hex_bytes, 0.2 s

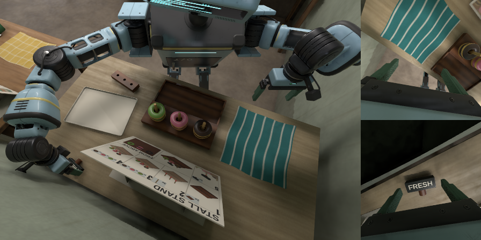R -443 667 111, -4 100 -4, -81 0 59, 100. L 329 484 317, 0 100 0, -100 0 -1, 110. Base. Camera 1509, 0 91 42, 100 0 0

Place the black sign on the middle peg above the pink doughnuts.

7FC7FE85380080080017C800800800800800800000800800800
